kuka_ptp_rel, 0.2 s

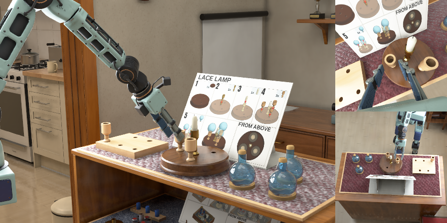R joints -18 28 -16 109 49 11 134, 654 62 120, 58 7 -81, 12 -99 0, 52. Torso joints 430. Camera -153 -1380 546, 47 86 -21, 87 -48 -2

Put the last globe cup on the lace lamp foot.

PTP_REL {A1 0.51, A2 -4.40, A3 2.76, A4 5.00, A5 0.31, A6 -1.40, A7 -2.83}
GRIP(57.2)
